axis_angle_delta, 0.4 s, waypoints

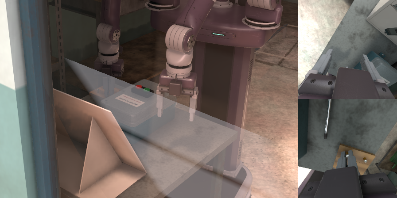R 365 -242 32, 0 0 -100, 31 -95 0, 8. L 579 107 147, 0 0 -100, 24 -97 0, 80. Base. Camera 1707 577 827, -79 -39 -46, -45 89 2

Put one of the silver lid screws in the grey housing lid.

right position: 0.1 0.4 3.9; rotation: -0.72 -0.52 0.46 0.1; gripper: 0.0
left position: 0.0 0.0 0.0; rotation: -0.22 -0.36 -0.91 0.1
base: 0.0 0.0 0.0
